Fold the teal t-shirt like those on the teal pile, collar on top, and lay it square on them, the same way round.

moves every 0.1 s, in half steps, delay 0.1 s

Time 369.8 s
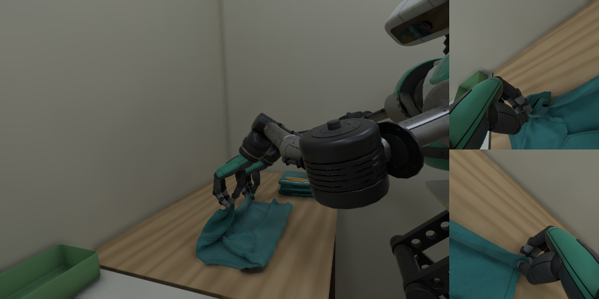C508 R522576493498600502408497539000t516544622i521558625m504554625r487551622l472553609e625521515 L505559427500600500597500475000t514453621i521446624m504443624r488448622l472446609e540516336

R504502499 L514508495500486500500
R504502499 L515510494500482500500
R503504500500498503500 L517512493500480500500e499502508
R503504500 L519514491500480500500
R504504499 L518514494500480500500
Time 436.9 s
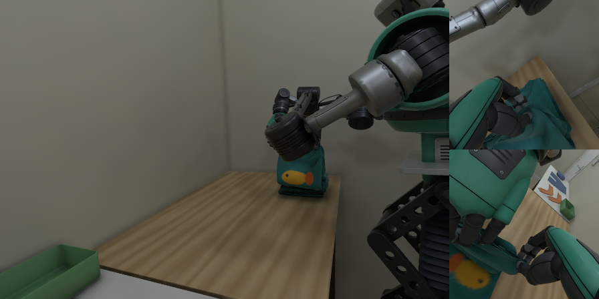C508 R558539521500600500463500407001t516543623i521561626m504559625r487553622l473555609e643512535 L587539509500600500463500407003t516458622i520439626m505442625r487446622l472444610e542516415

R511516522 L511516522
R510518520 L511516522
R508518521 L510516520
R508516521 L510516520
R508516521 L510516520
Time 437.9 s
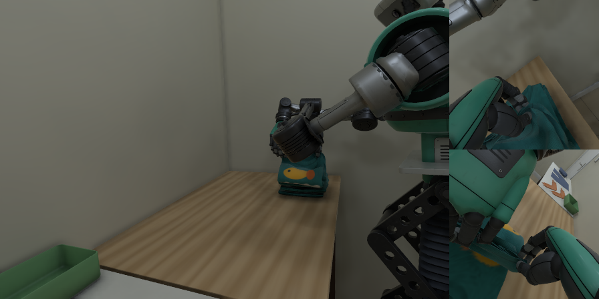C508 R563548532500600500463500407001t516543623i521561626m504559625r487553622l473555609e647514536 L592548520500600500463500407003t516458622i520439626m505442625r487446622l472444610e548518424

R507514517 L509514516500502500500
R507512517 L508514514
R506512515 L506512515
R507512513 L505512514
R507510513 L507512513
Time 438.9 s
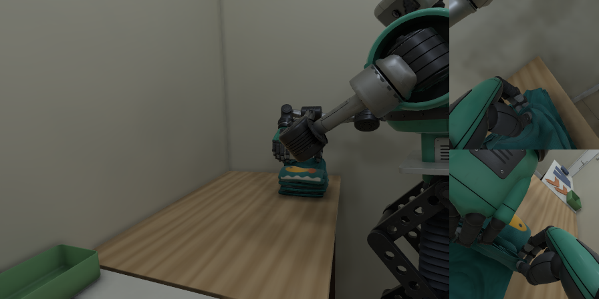C508 R566555540500600500463500407001t516543623i521561626m504559625r487553622l473555609e649514536 L596555527500600500462500408003t516458622i520439626m505442625r487446622l472444610e553519429

hold
hold
hold
hold
R501502502 L501502502
R504504505 L502504506
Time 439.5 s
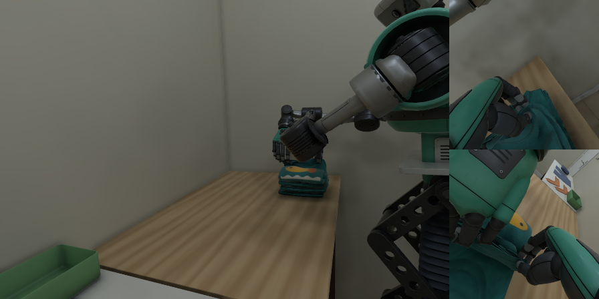C508 R567556541500600500463500407001t516543623i521561626m504559625r487553622l473555609e649514536 L596555528500600500462500408003t516458622i520439626m505442625r487446622l472444610e553520430

R504506509500502500500 L504506509
R504506509 L506506508
R504508509 L507508510
R505508511 L507508510
R507508513 L507508513
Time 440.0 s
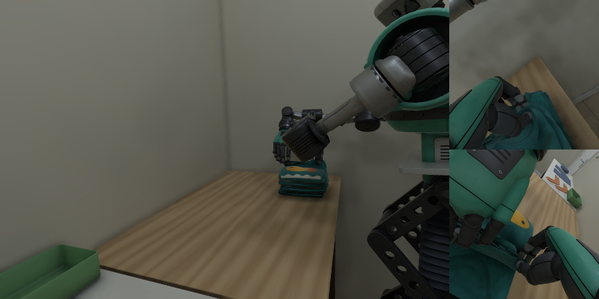C508 R568558543500600500462500408001t516543623i521561626m504559625r487553622l473555609e650514536 L597557531500600500462500408003t516458622i520439626m505442625r487446622l472444610e555520432

R507510513 L507510513501498502500
R507510513 L507510513
R507508513 L507508513
R505508514 L506506515
R505508514 L506508515e507494513
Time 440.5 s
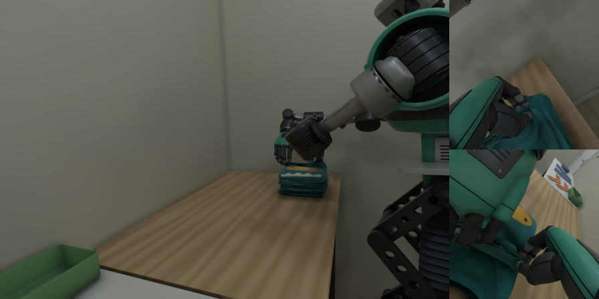C508 R570560547500600500462500408001t516543623i521561626m504559625r487553622l473555609e650514537 L599560534499600500463500407003t516458622i520439626m505442625r487446622l472444610e558520435

R504506512 L507506513e504490512
R507506513 L505506511e501488512
R505504511 L507504513e501486512
R504506509 L505506511e500488510
R503504508 L504504509e499488508
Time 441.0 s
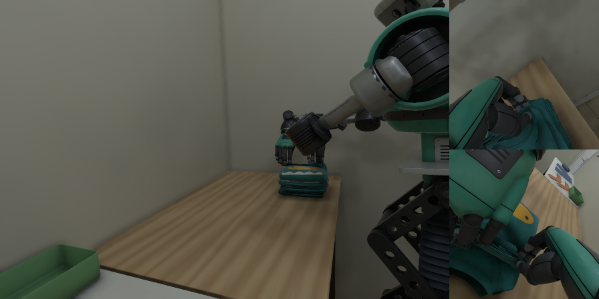C508 R571562550500600500462500408001t516543623i521561626m504559625r487553622l473555609e650514537 L601562538499600500462500407003t516458622i520439626m505442625r487446622l472444610e559517438

R503504508 L503502508e497488507
Le498492504
L501500502
hold
hold
hold
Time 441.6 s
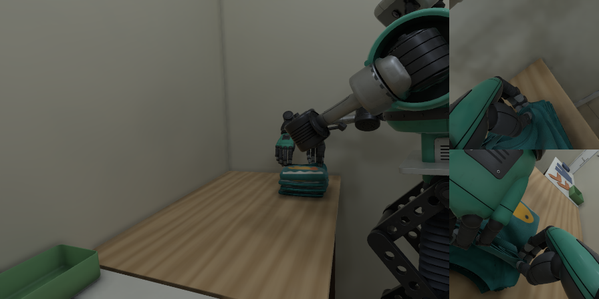C508 R571562551500600500462500408001t516543623i521561626m504559625r487553622l473555609e650514537 L601562539499600500462500407003t516458622i520439626m505442625r487446622l472444610e559515439

hold
R501500502
R501502502 L503500500
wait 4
R500502500500498500500 L498500497
Rt501515493i500487495m500493497r500501500l500501500 L496502495499500498500t501486495i500513496m500505498r500499499l500499500e490492497
R500502497t500501499i500495498m500500499r500507500l500506500 L496504495t500499499i500505498m500499499r500494500l500494500e487486499
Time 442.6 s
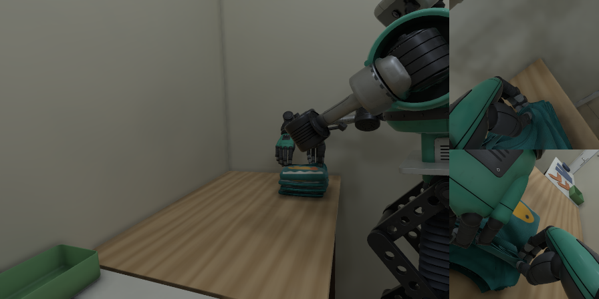C508 R571563551500600500463500407001t516543623i521561626m504559625r487553622l473555609e650514537 L601562538499600500462500407003t516458622i520439626m505442625r487446622l472444610e558514439

Rt499493501i500498499m500501499l500507500 Lt499507502i500501500m500498500r500493500e490486500
R501502502t499486502i500506500m500507500r500511500l500511500 L501502502t499515502i500494500m500492500r500488500l499489500
R502502506t499491501i500502500m500503500r500504500l500505500 L504500505t499511502i501497500m499497500r500496500l500496500e497486507
R504500509t499487500i500508500m500507500r500507500l500507500 L504500509t500515501i501493499m500493500r500493500l500492500e499482513
R506498515t500492500i500509500m500506500r500506500l500507500 L505498516t500512500i500495499r500495500l501494500e505482514
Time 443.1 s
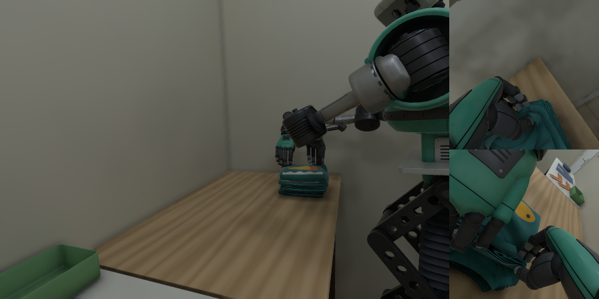C508 R572563552500600500463500407017t515530624i521563625m504563625r487563622l473565610e650514537 L601563539500600499463499407020t515470624i521436626m504435625r487435622l472435610e557510441

R509498519t500495500i500510500 L507498517t500510500i500496500m500496500e509484516
R509498519 L509498519e509484516
R509496519t500501500i500501500 L507498517t500499500e512490516
R506494518i500497500 L507494517t500496500r500502500l500501500e515494514
R506492518 L507490517t501491499i500502500m500502500r500506500l500506500e514494512
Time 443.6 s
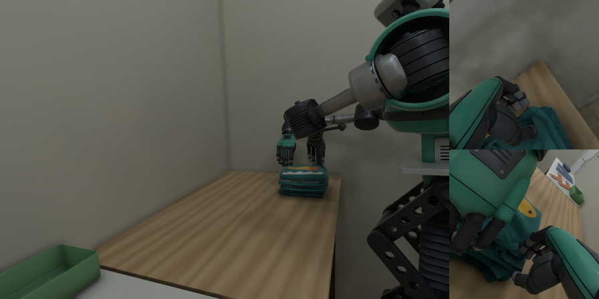C508 R574563557500600500463500407031t515524624i521572625m504569625r487569622l473572610e649512538 L603563543500600499462499407034t515480624i521431625m504431625r487430622l473429610e560507445

R506488515i500497500 L508488514t500497500i499500500m500499500r501500500l500500499e513492511
R507482513 L505484511t500498500i500499500m500499500r500498500
R503476508 L504476509i500499500m500499500l500496500
R504472505 L503470508
R502466503 L501464504e492474506
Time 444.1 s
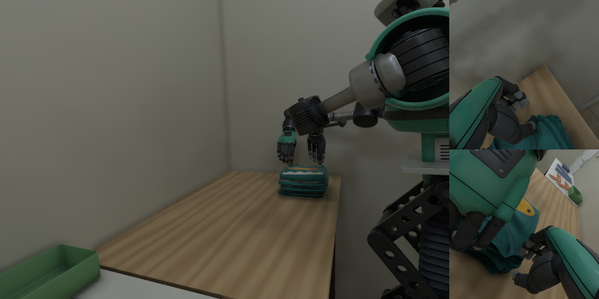C508 R575558560500600500463500407029t515525624i521569625m504569625r487569622l473572610e649510539 L604558547500600499462499407029t515475624i521431625m504431625r487431622l473429609e562504448

R500462500 L500460500e484464505
R499460496e506484508 L498460497e483470500
R498462494 L496462495e488480497
R497466492 L498466494e489484495
R497474492 L500476493
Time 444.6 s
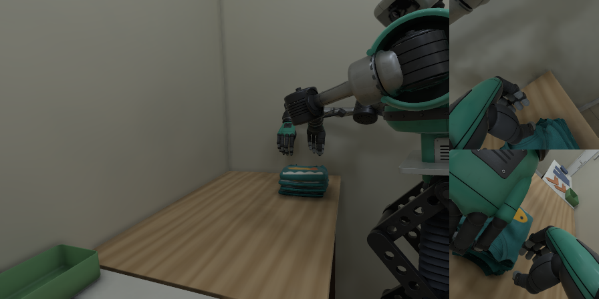C508 R575548560500600500463500407029t515525624i521569625m504569625r487569622l473572610e650507541 L604548547500600500463500407029t515475624i521431625m504431625r487430622l473428609e559497448

R499482496 L499484496
R500492497 L499492498
hold
hold
R500500500
